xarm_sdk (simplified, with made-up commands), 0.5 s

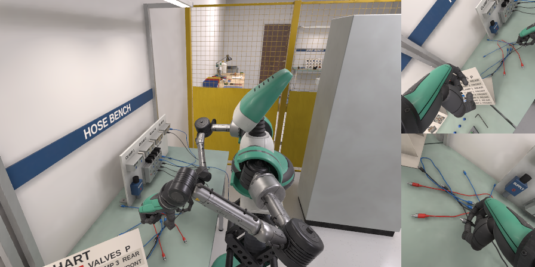R 346 94 61, -3 21 -98, 98 19 1, 0, tips 18 36 106, 19 56 108, 7 44 64, -10 42 57, -22 41 51. L 290 483 380, 0 0 -100, -91 42 0, 10, tips 17 -29 107, 18 -65 108, 6 -44 74, -10 -40 66, -21 -39 60. Base. Camera 77 950 886, 18 -90 -40, -98 -20 -1
right.set_servo_cartesian([346.2, 93.6, 60.8, 179.6, -12.1, 101.2])
right.set_gripper_position(0)
right.move_thumb(17.5, 36.1, 105.7)
right.move_index(18.6, 56.2, 107.8)
right.move_middle(6.6, 44.4, 63.9)
right.move_ring(-9.6, 41.5, 56.9)
right.move_little(-21.7, 41.2, 51.2)
left.set_servo_cartesian([290.0, 482.7, 380.0, -179.9, -0.1, -114.9])
left.set_gripper_position(88)
left.move_thumb(17.4, -29.3, 106.7)
left.move_index(17.6, -64.9, 107.9)
left.move_middle(6.3, -43.6, 74.3)
left.move_ring(-9.8, -40.3, 66.0)
left.move_little(-21.3, -39.2, 59.7)
base.move(0.0, 0.0, 0.0)

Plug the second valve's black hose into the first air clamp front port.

right.set_servo_cartesian([346.1, 93.5, 75.1, 179.7, -12.1, 101.0])
right.move_thumb(19.8, 54.7, 94.4)
right.move_index(22.9, 37.6, 94.4)
right.move_middle(6.6, 44.9, 63.3)
right.move_ring(-10.6, 42.5, 56.0)
right.move_little(-21.3, 40.9, 51.6)
left.set_servo_cartesian([290.2, 482.5, 380.2, -179.9, -0.1, -114.9])
left.set_gripper_position(85)
left.move_thumb(17.3, -29.1, 106.0)
left.move_index(17.1, -64.7, 108.0)
left.move_middle(6.2, -43.6, 74.7)
left.move_ring(-10.7, -40.2, 66.2)
left.move_little(-20.9, -39.8, 59.4)
